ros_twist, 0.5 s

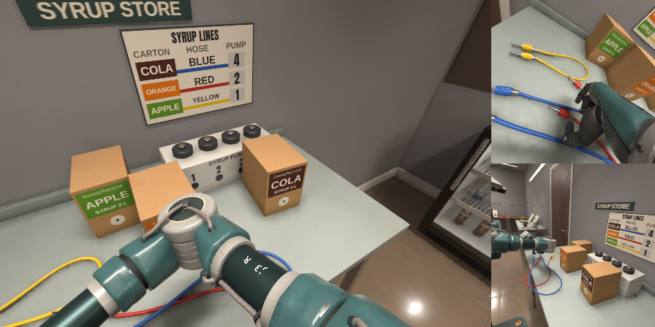R 377 209 907, 2 8 -100, 96 -28 0, 28, tips 16 18 108, 16 77 109, 6 44 74, -10 40 66, -21 39 60. Base. Head -30 36. Camera 129 -44 1416, 70 -40 -59, -50 -87 0

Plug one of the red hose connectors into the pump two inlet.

twist: {linear: {x: -0.027, y: 0.003, z: -0.046}, angular: {x: 0.00, y: 0.00, z: 0.13}}
gripper: {position: 0.047}
thumb: {thumb_x: 0.004, thumb_y: -0.013, thumb_z: 0.022}
index: {index_x: 0.000, index_y: 0.014, index_z: 0.022}
middle: {middle_x: 0.000, middle_y: 0.000, middle_z: 0.000}
ring: {ring_x: 0.000, ring_y: 0.000, ring_z: 0.000}
little: {little_x: 0.000, little_y: 0.000, little_z: 0.000}
cmd_vel: {linear: {x: 0.000, y: 0.000}, angular: {z: 0.000}}
head: {pan: 0.00, tilt: 0.00}
